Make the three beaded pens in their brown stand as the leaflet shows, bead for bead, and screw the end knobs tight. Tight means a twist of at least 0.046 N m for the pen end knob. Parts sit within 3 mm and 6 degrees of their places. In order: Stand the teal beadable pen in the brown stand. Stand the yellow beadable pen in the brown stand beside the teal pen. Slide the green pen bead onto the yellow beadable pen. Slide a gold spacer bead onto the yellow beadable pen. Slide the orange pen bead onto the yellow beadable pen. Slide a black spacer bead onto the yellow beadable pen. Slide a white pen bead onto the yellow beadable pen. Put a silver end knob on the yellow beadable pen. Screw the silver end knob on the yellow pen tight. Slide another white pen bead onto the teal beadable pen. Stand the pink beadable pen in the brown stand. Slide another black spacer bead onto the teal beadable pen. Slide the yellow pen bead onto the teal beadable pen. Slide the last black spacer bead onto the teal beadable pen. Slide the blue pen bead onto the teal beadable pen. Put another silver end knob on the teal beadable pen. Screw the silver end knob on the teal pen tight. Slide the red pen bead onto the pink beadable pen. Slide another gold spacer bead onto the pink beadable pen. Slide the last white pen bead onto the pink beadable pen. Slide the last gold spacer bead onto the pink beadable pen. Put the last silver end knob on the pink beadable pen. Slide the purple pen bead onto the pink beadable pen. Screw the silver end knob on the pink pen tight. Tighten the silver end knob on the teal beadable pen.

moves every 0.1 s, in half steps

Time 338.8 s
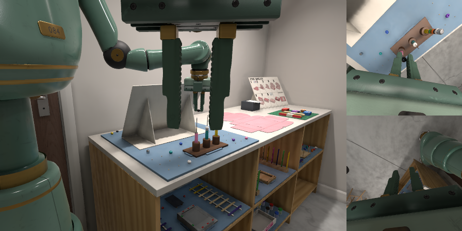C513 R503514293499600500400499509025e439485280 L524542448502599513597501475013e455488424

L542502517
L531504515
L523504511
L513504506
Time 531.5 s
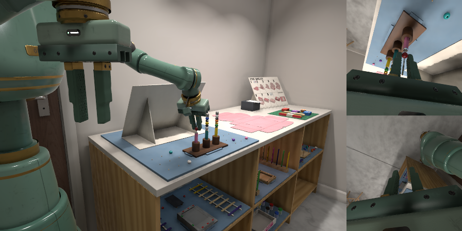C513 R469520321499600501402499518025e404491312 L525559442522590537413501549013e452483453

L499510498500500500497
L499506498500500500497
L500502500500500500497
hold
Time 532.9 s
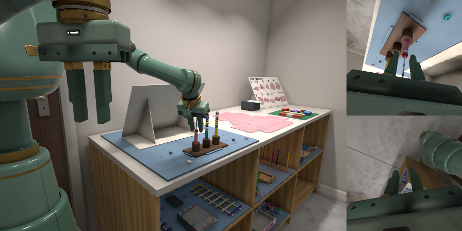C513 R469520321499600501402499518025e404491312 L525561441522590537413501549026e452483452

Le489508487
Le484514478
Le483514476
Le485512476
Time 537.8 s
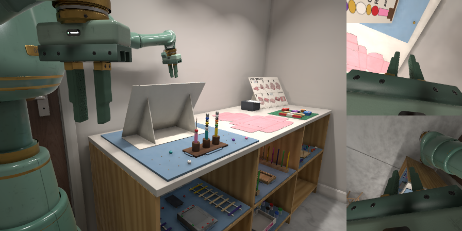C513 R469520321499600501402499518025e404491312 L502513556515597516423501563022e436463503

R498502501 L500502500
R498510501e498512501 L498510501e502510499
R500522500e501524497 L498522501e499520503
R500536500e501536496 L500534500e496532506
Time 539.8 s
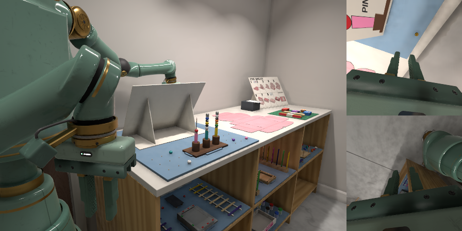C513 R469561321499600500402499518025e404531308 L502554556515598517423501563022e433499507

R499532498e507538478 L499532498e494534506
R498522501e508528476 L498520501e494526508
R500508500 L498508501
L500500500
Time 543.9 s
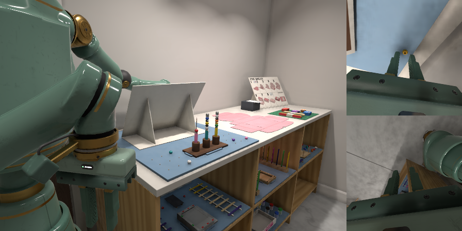C513 R469565321499600500402499518025e405537303 L494581561515598516423501563022e436513502

L497516497
hold
hold
hold
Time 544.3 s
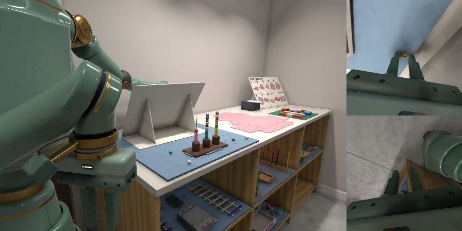C513 R469565321499600501402499518025e405537303 L493583560515598516423501563022e436513501

L500500500500502500497
L500500500500502500497
L500498500500500500497
hold
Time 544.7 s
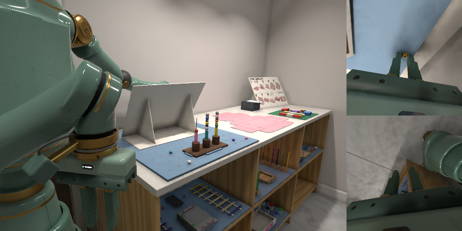C513 R469565321499600500402499518025e405537303 L494583560515598516423501564016e436513501

L500500500500500500497
L500500500
L498500501500500500497
hold
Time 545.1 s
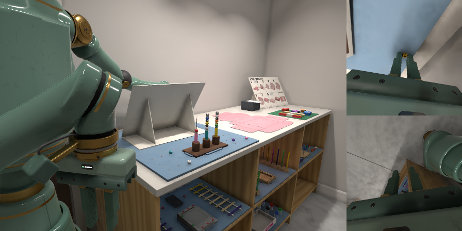C513 R469565321499600501402499518025e405537303 L493583561515598516423501564013e436513501

L500500500500500500497
L499500498500500500497
L499500498500500500497
hold
L500500500500500500497
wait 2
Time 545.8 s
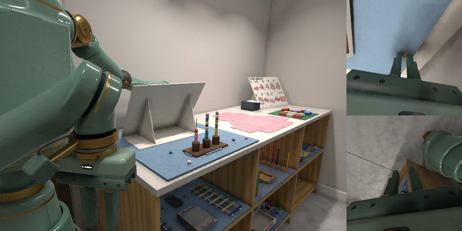C513 R469565321499600501402499518025e405537303 L494583560515598516423501564013e436513501

L500496500
L500492500
L502482499
L503474497
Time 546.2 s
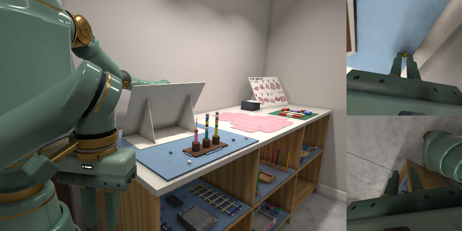C513 R469565321499600501402499518025e405537303 L494581560515598516423501564013e435513501

L508466493
L514460491
L519452489
L523448488
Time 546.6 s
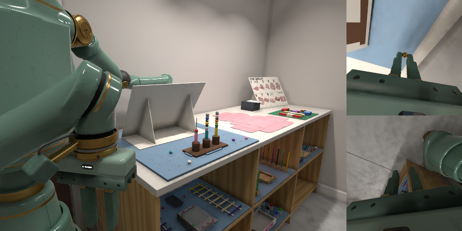C513 R469565321499600500402499518025e405537303 L497571558515597517423501564013e435513502

L525448487e520492495
L528448488
L529450486
L525456487
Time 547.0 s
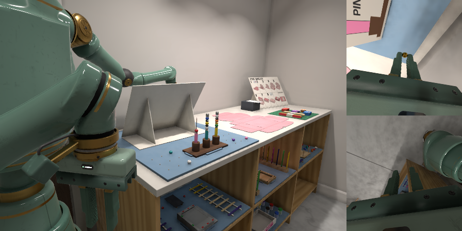C513 R469565321499600500402499518025e405536304 L503560555515598517423501564013e439511501

L518468491
L511480494
hold
hold
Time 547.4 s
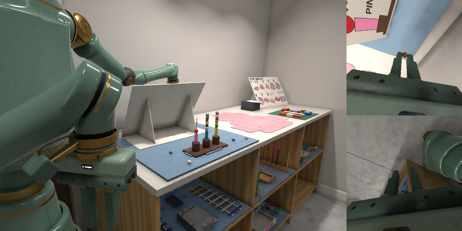C513 R469565321499600500402499518025e405536304 L505557554515598516423501564013e441510501

hold
R500496500 L500496500
R500488500e498490501 L498488501e496486506
R500476500e498478505 L498476501e493470509
R497464499e495466510 L498464501e491454510
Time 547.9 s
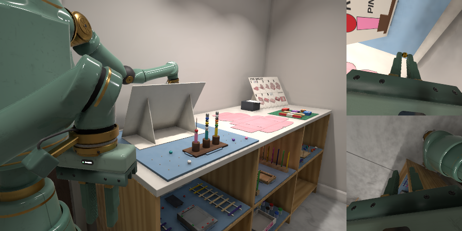C513 R469563321499600501402499518025e405534304 L505555554515598517423501564013e440507502

R497454499e496458508 L499456498e493448509
R500446500e501448497 L500444500e493444509
R500446500e503448490 L499444498e493446509
R500450500e499452498 L499450498e494450506
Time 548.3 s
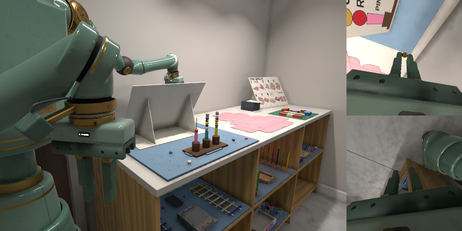C513 R469551321499600500402499517025e406523303 L505543554515598517423501564013e438495504

R498458501e497458510 L498458501e497452503
R498458501e496460512 L498458501e497450503
R500454500e498456505 L500454500e496448506
R500456500e497458510 L500456500e497450503
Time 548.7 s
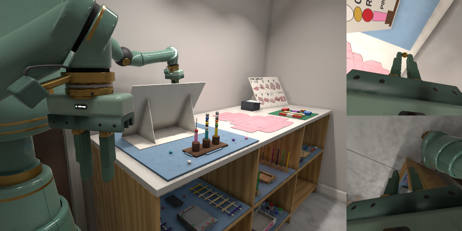C513 R469542321499600501402499518025e405514305 L505534554515598516423501564013e437484505

R500460500e496460512 L499458498e499454503
R498460501e495460510 L500458500e497454503
R499456498e497458503 L498456501e497452503
R499454498e499456503 L498454501e497452503
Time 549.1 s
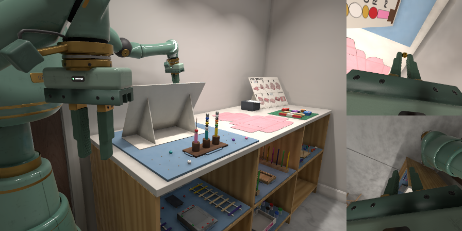C513 R469533321499600500402499518025e405505307 L505525554515598516423501564013e437474505

R500456500e498458507 L500456500e497452503
R498460501e497460510 L500458500e499452503
R498460501e498462511 L500460500e497454503
R500462500e497462520 L500462500e497452503
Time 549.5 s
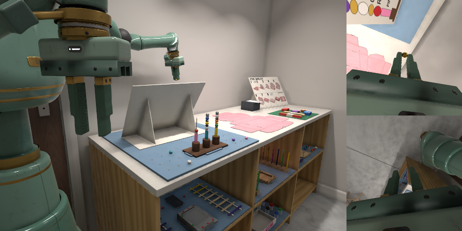C513 R469524321499600501402499518025e404495308 L505516554515598517423501564013e437463506

R500470500e494468532 L497472499e499456503
R500482500 L497482499
hold
hold
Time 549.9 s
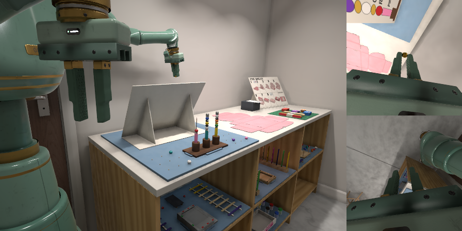C513 R468520321499600501402499518025e404491312 L505512554515598516423501564013e436458506

hold
L500496500
R498498501
L501498497
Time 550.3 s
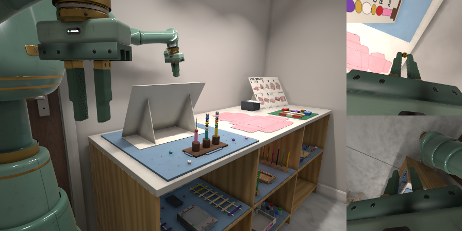C513 R469520321499600500402499518025e404491312 L505512554515598516423501564013e436458506

L505496490e498496501
L510492475
L519486457
L527484438
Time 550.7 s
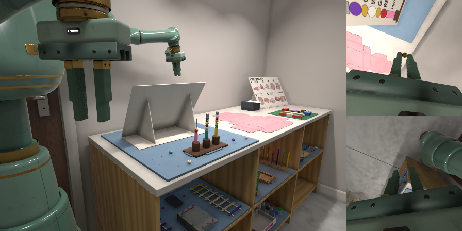C513 R469520321499600501402499518025e404491313 L508510549515597517423501564013e436459506

L536482422
L539484412498498501500
L536486404498496501500
L531490406500494500500
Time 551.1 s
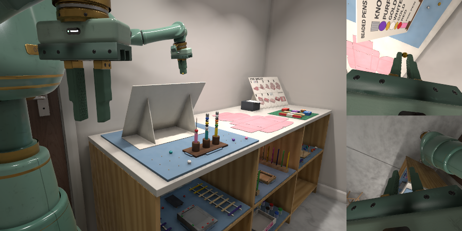C513 R469520321499600500402499518025e404491312 L516507531514598517422501562013e438463502

L527494401500492500500
L526496400498490501500
L526500400498490501500e529524456
L525502402498490501500
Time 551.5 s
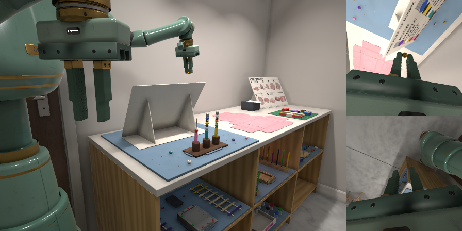C513 R469520321499600500402499518025e404491312 L522506510513598518418501557013e443468494

L517508403500492500500
L510514403500494500500
L505526405500496500500
L503536408
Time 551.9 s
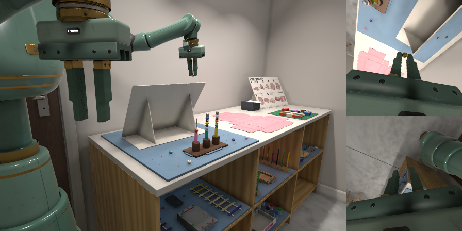C513 R469520321499600500402499518025e404491313 L524509489512597519415500553013e447473485

L501544408e503532450
L500546409
L498546410
L498546411
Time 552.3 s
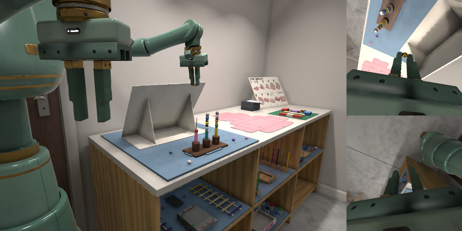C513 R469520321499600500402499518025e404491312 L525519469512598519415500553013e448479475

L500546415
L502544421
L498542429
L496540442
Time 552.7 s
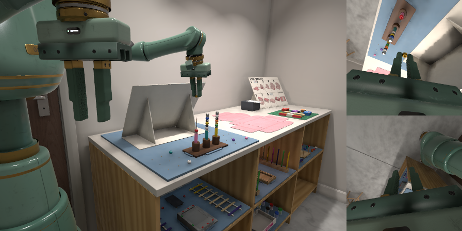C513 R469520321499600500402499518025e404491312 L525529452512598519415500553013e449482465

L496540453
L497540463
L498536469
L498534475
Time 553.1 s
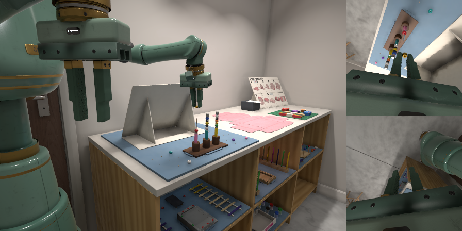C513 R469520321499600500402499518025e404491312 L525538444512598519415500553013e450483460

L497528480
L497518486
L499510492
L499506496
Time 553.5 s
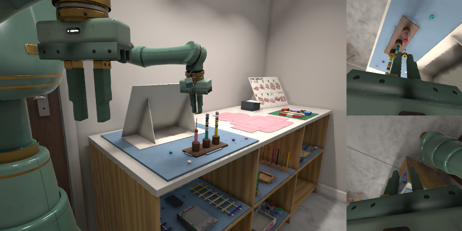C513 R469520321499600501402499518025e404491312 L524542440512598518415500553013e450483458

hold
hold
L500498500500498500500
hold
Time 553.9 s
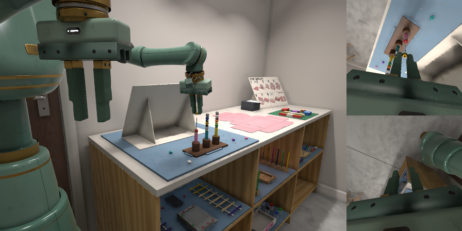C513 R469520321499600501402499518025e404491312 L524543440512598519415500552013e450483458

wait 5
L498500501
hold
L498498501
hold
hold
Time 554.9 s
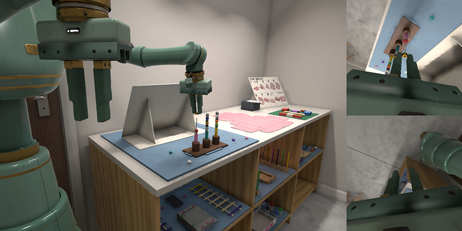C513 R469520321499600501402499518025e404491312 L524543440512598519415501552013e450483458

L499504503
L499510504
L499512504
L501510502
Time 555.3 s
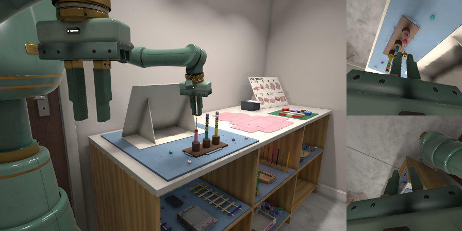C513 R469520321499600501402499518025e404491312 L524545441512598519415500552013e450483458

L501508502
hold
L498500501
L498500501
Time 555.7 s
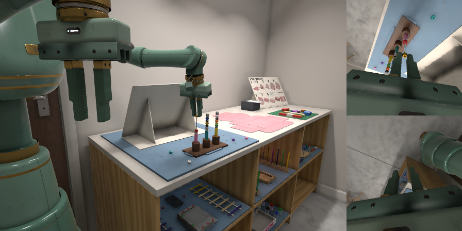C513 R469520321499600501402499518025e404491312 L524546441512598519415500552013e450483458

hold
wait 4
L502500499
hold
hold
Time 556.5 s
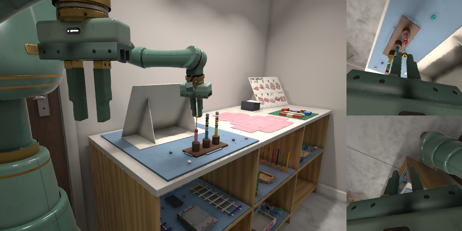C513 R469520321499600501402499518025e404491312 L524546441512598519415500552013e450483458

L500502500
L500504500
L499504498
L499504498
